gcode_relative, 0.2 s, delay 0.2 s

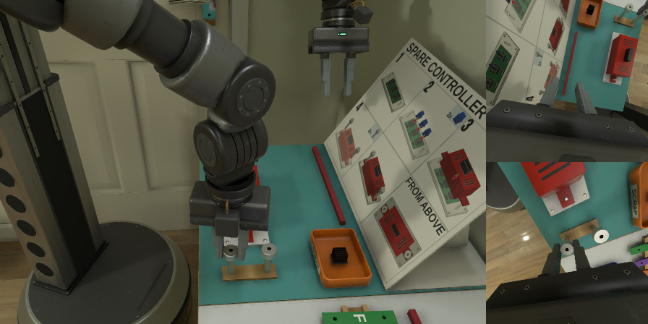R 543 -272 861, 0 0 -100, 98 20 0, 24. L 643 95 982, 16 -40 -90, -93 -38 0, 33. Base. Camera 683 -672 1354, -24 76 -60, 95 31 2

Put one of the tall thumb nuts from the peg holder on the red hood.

T1 G91 G1 X0.7 Y-0.8 Z13.4 A0.0 B0.0 C0.0 S0.0
